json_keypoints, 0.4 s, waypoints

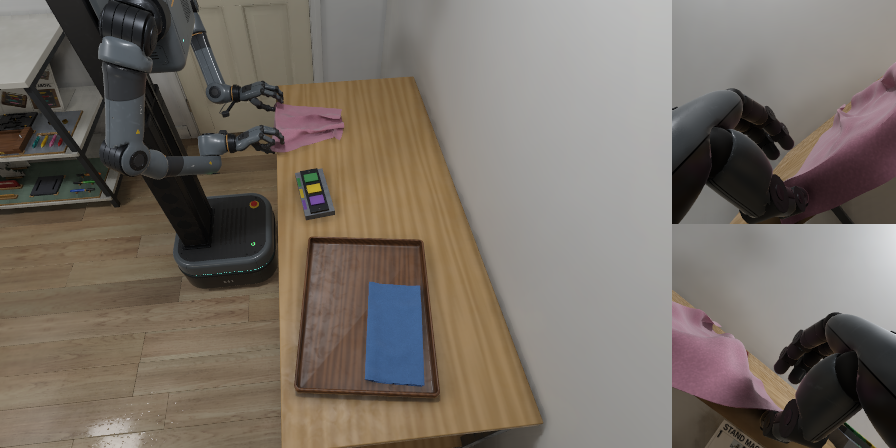R 328 -96 23, 77 0 -64, 64 8 76, 39, tips 17 19 123, 26 74 124, 6 75 124, -13 40 67. L 331 135 23, 76 0 -65, -64 8 -76, 40, tips 17 -19 124, 26 -75 125, 6 -75 125, -13 -40 67. Base. Camera 437 -1127 953, 6 58 -81, 99 -11 -1
{"right": {"points": [236.2, -95.2, 100.1, 309.2, -98.0, 0.4, 347.1, -93.5, 45.6], "thumb": [16.7, 19.0, 123.2], "index": [26.0, 74.4, 124.5], "middle": [5.6, 75.0, 124.3], "ring": [-13.1, 40.1, 66.7]}, "left": {"points": [239.1, 135.0, 100.6, 311.5, 137.0, 0.4, 350.0, 132.2, 46.0], "thumb": [16.9, -18.8, 123.5], "index": [26.1, -74.8, 124.8], "middle": [5.6, -75.4, 124.8], "ring": [-13.1, -40.1, 66.6]}, "base": [0.0, 0.0, 0.000]}

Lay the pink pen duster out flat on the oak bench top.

{"right": {"points": [236.0, -95.4, 102.2, 309.0, -98.3, 2.5, 347.1, -93.8, 47.9], "thumb": [16.4, 18.3, 122.9], "index": [26.1, 74.4, 124.5], "middle": [5.6, 76.0, 124.1], "ring": [-13.5, 40.1, 66.8]}, "left": {"points": [238.7, 134.3, 103.2, 311.4, 136.3, 3.3, 349.5, 131.6, 48.6], "thumb": [16.9, -18.9, 123.5], "index": [26.0, -74.5, 125.1], "ring": [-13.4, -39.5, 66.7]}}
